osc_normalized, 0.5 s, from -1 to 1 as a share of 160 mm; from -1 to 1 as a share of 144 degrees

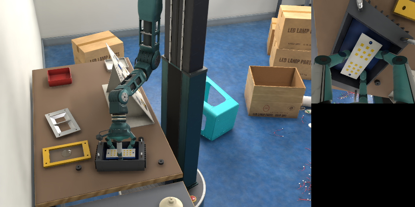R 351 184 49, 0 0 -100, -53 -85 0, 66, tips 0 -44 152, 35 20 152, -34 20 152. Base. Camera 867 1204 1117, -46 -67 -58, -83 56 0

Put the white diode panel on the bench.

[0.000, 0.000, 0.000, 0.000, 0.000, 0.000, 0.44, 0.000, 0.056, -0.005, -0.049, -0.029, -0.010, 0.048, -0.029, -0.010, 0.000, 0.000, 0.000]
